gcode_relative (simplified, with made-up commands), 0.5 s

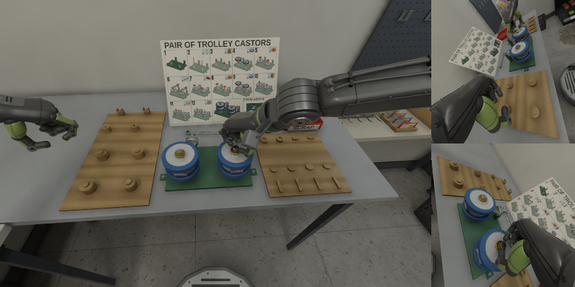R 419 -54 109, 0 -1 -100, 70 71 0, 10, tips 18 29 106, 18 65 108, 6 43 74, -10 40 66, -22 39 59. L 388 370 167, 2 0 -100, -56 83 -1, 13, tips 18 -27 106, 17 -67 107, 6 -44 75, -10 -40 66, -22 -39 59. Base. Head 0 48. Camera 100 1 489, 67 0 -74, 0 -100 0

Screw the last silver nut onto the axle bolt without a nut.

T1 G91 G1 X-0.1 Y1.8 Z0.1 A0.3 B0.2 C35.0 S10.2
T2 G91 G1 X0.1 Y0.0 Z0.0 A0.0 B0.0 C0.0 S13.2
